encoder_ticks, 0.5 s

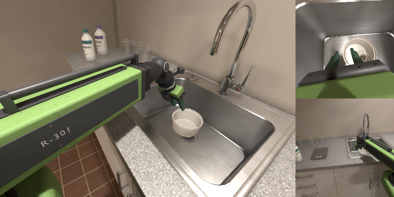R joints 72 19 -15 -62 14, 203 -644 840, -7 -52 -85, -99 -10 14, 44. Torso joints 558. Camera -144 -208 1235, 68 -48 -56, -56 -83 3
2862,19,1876,1343,2211,44,558

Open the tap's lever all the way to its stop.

2862,19,1875,1344,2211,43,616
